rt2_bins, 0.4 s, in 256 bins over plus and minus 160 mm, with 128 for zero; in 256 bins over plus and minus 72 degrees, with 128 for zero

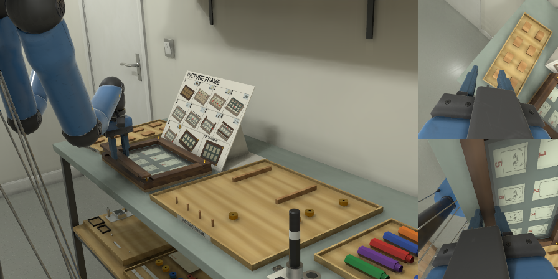R 383 172 918, 1 0 -100, 100 -3 1, 30. L 393 576 1034, 49 29 -82, 51 -86 0, 46. Base. Camera -209 -1311 1470, 51 80 -31, 83 -55 -5

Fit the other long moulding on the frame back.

0 130 128 126 127 128 128 255 128 128 128 128 128 128 130 128 128 128
